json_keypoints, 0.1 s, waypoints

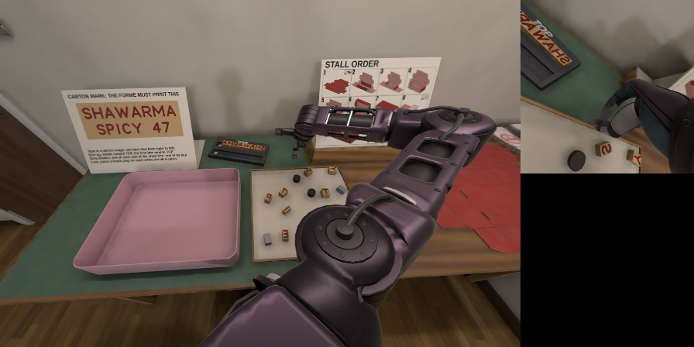R 321 -513 86, -5 9 -99, 53 -84 -10, 13, tips 13 21 104, 13 56 105, 6 38 53, -8 34 49, -18 34 44. Base. Head -49 49. Camera 100 -63 522, 43 -50 -75, -76 -65 0
{"arm": {"points": [327.5, -524.0, 205.3, 312.2, -499.5, 87.7, 329.9, -527.3, 84.2], "thumb": [13.1, 21.3, 103.8], "index": [12.6, 56.3, 104.8], "middle": [5.5, 37.6, 53.3], "ring": [-8.1, 33.7, 48.5], "little": [-17.9, 33.8, 43.8]}, "base": [0.0, 0.0, 0.000], "head": [-0.860, 0.849]}

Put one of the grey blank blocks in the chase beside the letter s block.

{"arm": {"points": [422.7, -495.0, 189.3, 406.4, -466.4, 73.5, 416.1, -483.5, 69.6], "thumb": [14.7, 37.7, 98.9], "index": [15.2, 40.5, 99.7], "middle": [5.5, 38.0, 52.5], "ring": [-8.1, 34.6, 47.7], "little": [-17.7, 34.3, 43.3]}, "base": [0.1, 0.2, 0.000], "head": [-0.858, 0.849]}
